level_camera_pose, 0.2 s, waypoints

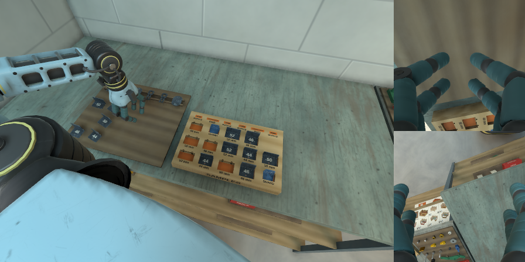R 465 278 -62, 0 100 0, -81 0 59, 112, tips 19 -66 131, 19 66 131, -19 66 131, -19 -66 131. L -220 503 415, 4 100 3, 50 -5 87, 23, tips 18 20 131, 19 -19 131, -19 -20 131, -19 19 131. Base. Head 36 56. Camera 601, 0 83 56, 100 0 0
R616569235500600500419500559112t500500500i500500500m500500500r500500500 L445626354504600503550495587023t500500500i500500500m500500500r500500500 B500500500 E500500

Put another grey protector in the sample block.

L428626359503600505553494585023r500501499
